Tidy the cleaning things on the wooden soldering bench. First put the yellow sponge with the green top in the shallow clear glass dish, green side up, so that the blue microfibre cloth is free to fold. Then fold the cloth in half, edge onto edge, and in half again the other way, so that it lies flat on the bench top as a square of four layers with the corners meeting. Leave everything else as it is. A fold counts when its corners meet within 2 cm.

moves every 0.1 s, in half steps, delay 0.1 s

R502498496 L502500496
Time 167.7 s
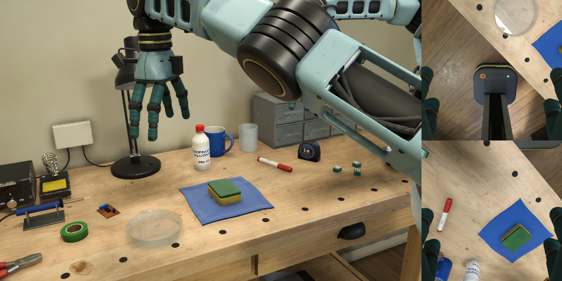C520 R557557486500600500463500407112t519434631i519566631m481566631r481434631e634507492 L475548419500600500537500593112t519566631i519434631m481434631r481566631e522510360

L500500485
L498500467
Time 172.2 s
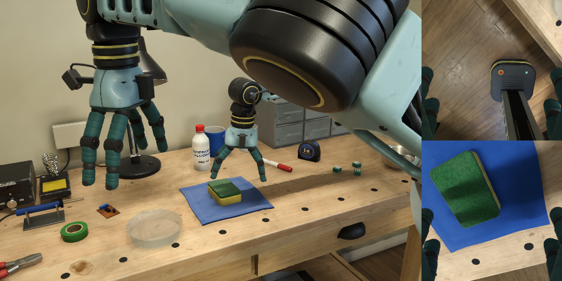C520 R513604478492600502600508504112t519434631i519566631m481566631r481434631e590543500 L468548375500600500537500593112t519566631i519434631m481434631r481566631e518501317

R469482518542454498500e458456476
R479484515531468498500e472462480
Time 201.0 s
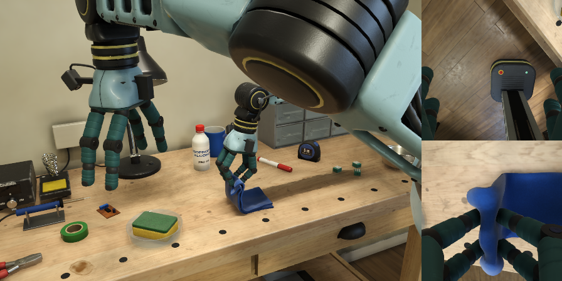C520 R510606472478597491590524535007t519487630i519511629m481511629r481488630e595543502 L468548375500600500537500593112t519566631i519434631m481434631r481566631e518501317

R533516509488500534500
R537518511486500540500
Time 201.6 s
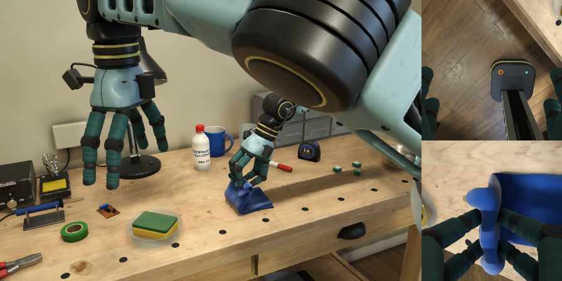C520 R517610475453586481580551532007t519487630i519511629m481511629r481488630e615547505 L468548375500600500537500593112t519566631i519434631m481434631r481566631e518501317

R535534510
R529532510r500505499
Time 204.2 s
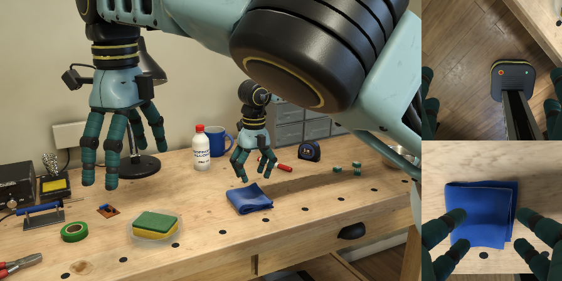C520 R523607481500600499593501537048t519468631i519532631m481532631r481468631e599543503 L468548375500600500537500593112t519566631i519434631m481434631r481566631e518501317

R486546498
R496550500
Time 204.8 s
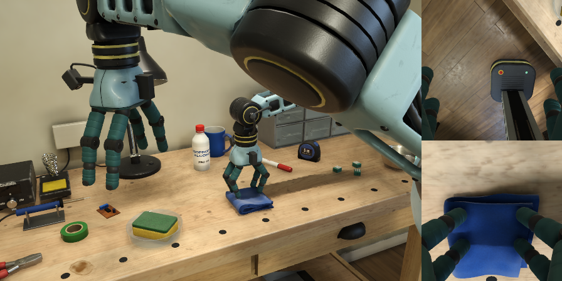C520 R519619481501600500593499537048t519468631i519532631m481532631r481468631e592547500 L468548375500600500537500593112t519566631i519434631m481434631r481566631e518501317

R503504499
hold
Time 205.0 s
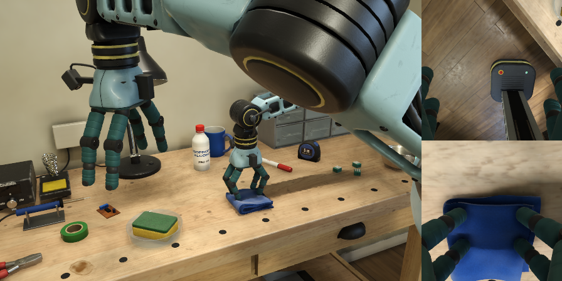C520 R519620481500600500593500537048t519468631i519532631m481532631r481468631e592548500 L468548375500600500537500593112t519566631i519434631m481434631r481566631e518501317

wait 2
R503484499t500499500i500502500m500501500r500498500
R503464499t500494500i500507500m500507500r500493500
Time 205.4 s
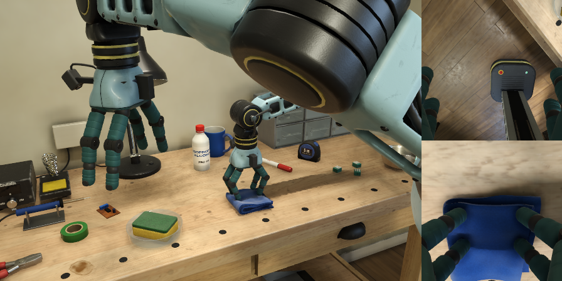C520 R519620481500600500593500537048t519468631i519532631m481532631r481468631e592548500 L468548375500600500537500593112t519566631i519434631m481434631r481566631e518501317

R503438499t500487500i500514500m500514500r500486500
R501420498t500489500i500511500m500511500r500489500
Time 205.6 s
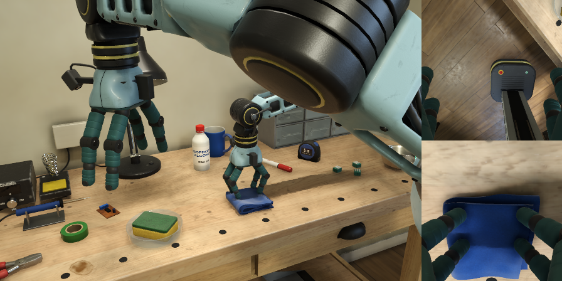C520 R519618481500600500593500537051t519466631i519533631m481533631r481467631e592547501 L468548375500600500537500593112t519566631i519434631m481434631r481566631e518501317

R502410501t500494500i500506500m500506500r500494500
R502410501
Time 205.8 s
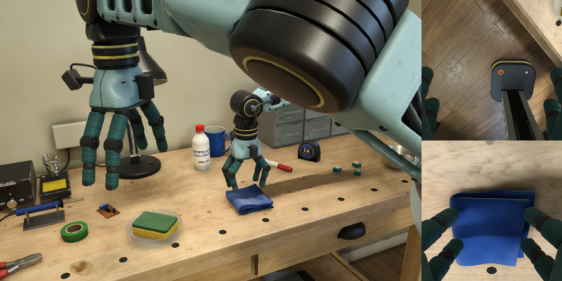C520 R520612481500600500593500537068t519458631i519542631m481542631r481458631e593545501 L468548375500600500537500593112t519566631i519434631m481434631r481566631e518501317

R502422501t500501500
R500440500e493476497
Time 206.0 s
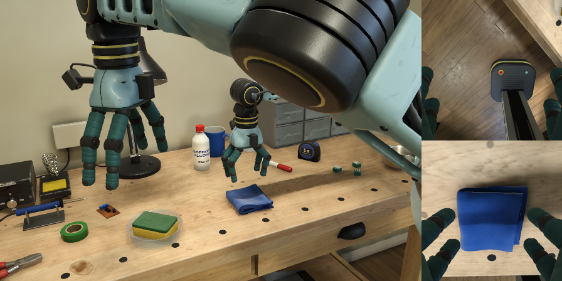C520 R520604482500600500593500537071t519456631i519543631m481543631r481457631e594543501 L468548375500600500537500593112t519566631i519434631m481434631r481566631e518501317

R500464500
hold
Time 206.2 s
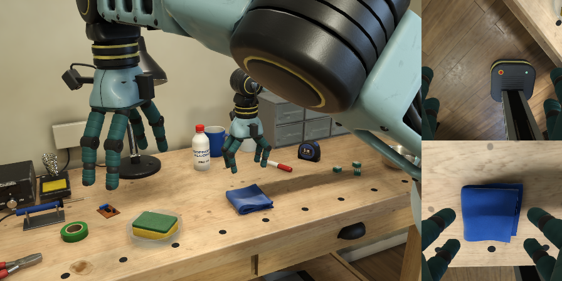C520 R520598482500600500593500537070t519457631i519543631m481543631r481457631e594541501 L468548375500600500537500593112t519566631i519434631m481434631r481566631e518501317

hold
hold
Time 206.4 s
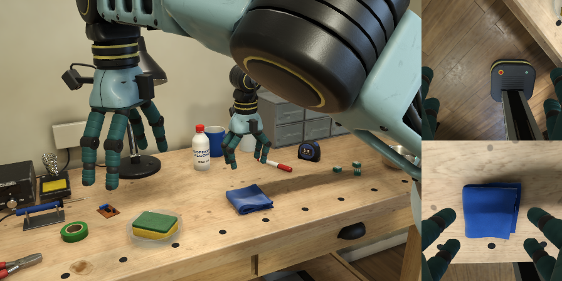C520 R519596482500600500593500537070t519457631i519543631m481543631r481457631e594540501 L468548375500600500537500593112t519566631i519434631m481434631r481566631e518501317

hold
hold
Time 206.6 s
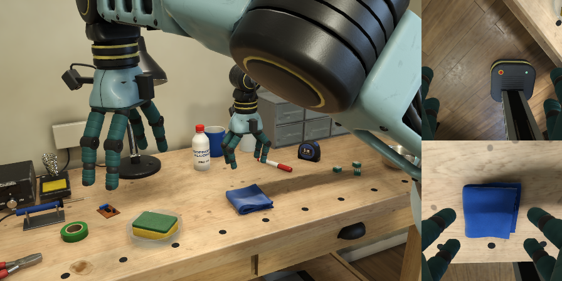C520 R519596482500600500593500537070t519457631i519543631m481543631r481457631e594540501 L468548375500600500537500593112t519566631i519434631m481434631r481566631e518501317

hold
hold
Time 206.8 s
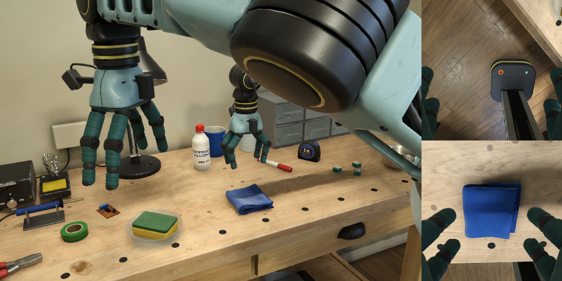C520 R519596482500600500593500537070t519457631i519543631m481543631r481457631e594540501 L468548375500600500537500593112t519566631i519434631m481434631r481566631e518501317

hold
hold
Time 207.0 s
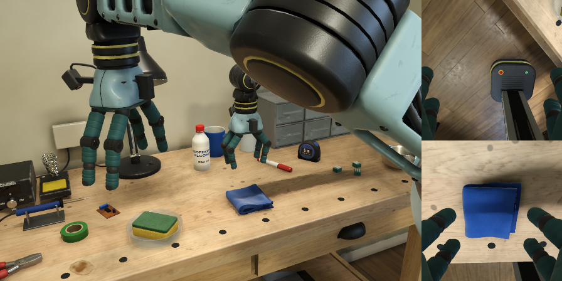C520 R519596482500600500593500537070t519457631i519543631m481543631r481457631e594540501 L468548375500600500537500593112t519566631i519434631m481434631r481566631e518501317

hold
hold
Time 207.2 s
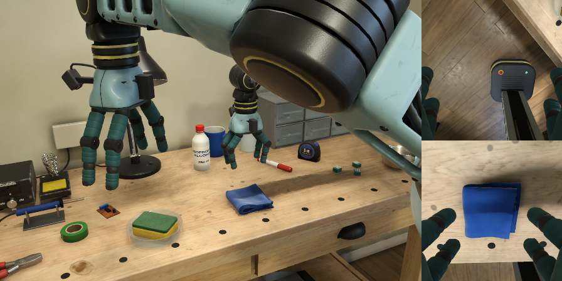C520 R519596482500600500593500537070t519457631i519543631m481543631r481457631e594540501 L468548375500600500537500593112t519566631i519434631m481434631r481566631e518501317

done
